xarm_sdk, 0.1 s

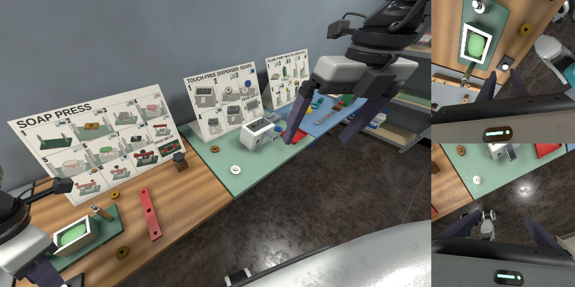R 321 -330 1047, 0 0 -100, -28 -96 0, 128. L 273 305 864, -24 19 -95, -60 -80 0, 39. Base. Camera 148 -25 1277, 68 -22 -70, -30 -95 0
right.set_servo_cartesian([321.1, -330.4, 1046.7, 180.0, 0.0, -16.3])
right.set_gripper_position(850)
left.set_servo_cartesian([272.9, 305.3, 863.6, -179.8, 17.9, -36.9])
left.set_gripper_position(257)
base.move(0.0, 0.0, 0.0)

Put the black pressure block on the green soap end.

right.set_servo_cartesian([321.1, -330.3, 1046.8, 180.0, 0.0, -16.3])
left.set_servo_cartesian([259.8, 305.4, 850.5, -180.0, 20.0, -34.0])
base.move(-0.1, 0.1, 0.0)
